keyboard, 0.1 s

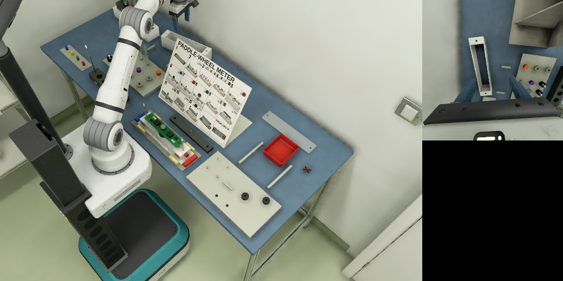R -133 1148 1433, 0 100 0, -55 0 -84, 74. Base. Camera 1356, 0 83 56, 100 0 0

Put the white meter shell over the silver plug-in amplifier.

> d2 f19 w13
